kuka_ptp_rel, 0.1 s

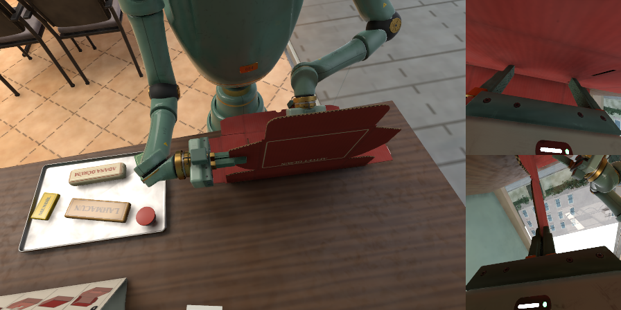R joints 15 5 12 94 128 -110 -36, 456 -133 975, 20 98 0, -97 20 9, 2. L joints 37 40 -87 119 7 -82 105, 400 105 818, 74 -17 -65, 22 97 0, 110. Torso joints 358. Base. Camera 729 -217 1482, -49 12 -86, 31 95 -5

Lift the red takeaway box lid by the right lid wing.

R: PTP_REL {A1 0.00, A2 -0.03, A3 -0.03, A4 0.04, A5 -0.05, A6 0.03, A7 0.02}
R: GRIP(0.0)
